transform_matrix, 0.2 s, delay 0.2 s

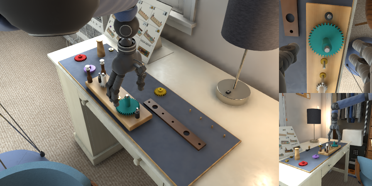R 658 -332 122, -3 1 -100, -98 -21 2, 101, tips 0 -63 183, 15 62 184, -15 60 184. Base. Camera 402 -949 701, 33 67 -66, 89 -45 -1
matrix: 0.210 -0.977 -0.027 0.658 -0.977 -0.211 0.014 -0.332 -0.019 0.023 -1.000 0.122; gripper: 0.101; thumb: 0.000 -0.063 0.183; index: 0.015 0.062 0.184; middle: -0.015 0.060 0.184
base: 0.000 0.000 0.000

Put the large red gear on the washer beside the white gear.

gripper: 0.152; thumb: 0.000 -0.094 0.176; index: 0.015 0.090 0.178; middle: -0.015 0.091 0.178
